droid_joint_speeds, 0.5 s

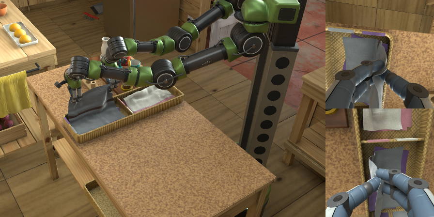R joints -38 63 43 -36 -100 -99, 668 174 148, -2 8 -100, -64 76 7, 0, tips 0 -3 142, 12 3 144, -12 4 145. L joints 11 62 45 41 -83 119, 818 285 148, 8 -8 -99, 60 -79 11, 0, tips 0 4 146, 12 -2 147, -12 -5 148. Torso joints 509. Base. Camera 420 1655 1183, 0 -79 -61, -100 -3 3

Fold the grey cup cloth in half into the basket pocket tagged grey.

[0.02, -0.02, 0.00, 0.01, 0.02, 0.00, 1.00, 0.000, 0.000, 0.000, 0.000, 0.000, 0.000, 0.000, 0.000, 0.000, -0.01, 0.02, -0.07, 0.00, 0.05, -0.02, 1.00, 0.000, 0.000, 0.000, 0.000, 0.000, 0.000, 0.000, 0.000, 0.000, 0.000, 0.000, 0.000, 0.000]
